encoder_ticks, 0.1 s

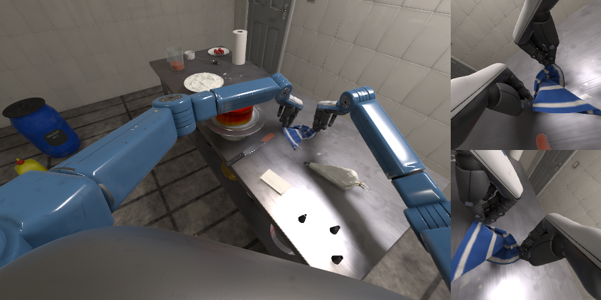R joints 50 31 -38 79 38 -71 18, 921 -276 44, 1 -1 -100, 99 15 0, 0, tips 20 56 178, 29 72 179, 5 70 177, -18 70 173, -39 73 155. L joints 75 7 -81 57 63 -52 17, 924 -126 40, 0 0 -100, -81 59 0, 0, tips 21 -57 177, 30 -74 179, 6 -70 178, -18 -70 172, -39 -73 155. Torso joints 380. Camera 137 16 652, 65 16 -75, 23 -97 0
2614,2396,1619,2949,2475,1238,2249,0,20,56,178,29,72,179,5,70,177,-18,70,173,-39,73,155,2896,2123,1129,2698,2759,1461,2245,0,21,-57,177,30,-74,179,6,-70,178,-18,-70,172,-39,-73,155,380

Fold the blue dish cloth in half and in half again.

2619,2397,1621,2951,2480,1230,2247,0,24,85,166,28,56,172,7,63,174,-18,71,173,-39,73,155,2895,2122,1129,2696,2760,1462,2244,0,24,-84,167,28,-58,173,7,-63,175,-18,-71,172,-39,-73,155,380
